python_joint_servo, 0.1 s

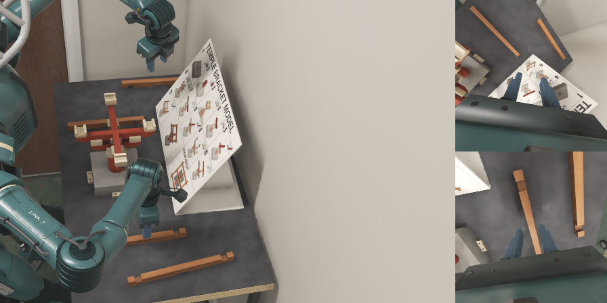R joints 92 58 -101 118 -93 81 59, 396 -234 902, 0 0 -100, 2 -100 0, 34. L joints 118 28 -105 88 -76 102 0, 491 172 1092, 5 28 -96, 82 53 19, 38. Torso joints 380. Base. Camera 233 -1152 2200, 24 64 -73, 96 -24 11
right.servo_j([1.608, 1.010, -1.768, 2.056, -1.631, 1.415, 1.028])
right.gripper.move(0.034)
left.servo_j([2.065, 0.482, -1.837, 1.533, -1.333, 1.774, -0.002])
left.gripper.move(0.038)
torso.move(0.380)
base.move(0.000, 0.000, 0.000)

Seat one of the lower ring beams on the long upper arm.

right.servo_j([1.607, 1.010, -1.769, 2.058, -1.633, 1.413, 1.030])
left.servo_j([2.054, 0.559, -1.884, 1.440, -1.331, 1.793, -0.012])
